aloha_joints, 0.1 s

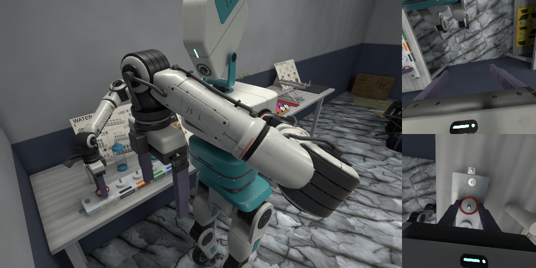R joints 95 61 -117 100 -91 68 37, 447 -348 853, 0 0 -100, 1 -100 0, 58. L joints 110 37 -73 99 112 -115 69, 406 170 1186, 0 0 -100, 0 100 0, 128. Torso joints 394. Base. Camera 564 489 1516, -57 -67 -48, -76 65 -2
[1.915, 0.651, -1.278, 1.724, 1.951, -2.005, 1.199, 1.00, 1.665, 1.067, -2.038, 1.738, -1.589, 1.182, 0.653, 0.45, 0.394, 0.000, 0.000, 0.000]

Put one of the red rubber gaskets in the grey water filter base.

[1.915, 0.651, -1.278, 1.725, 1.952, -2.005, 1.199, 1.00, 1.654, 1.063, -2.040, 1.733, -1.595, 1.171, 0.655, 0.43, 0.394, 0.000, 0.000, 0.000]
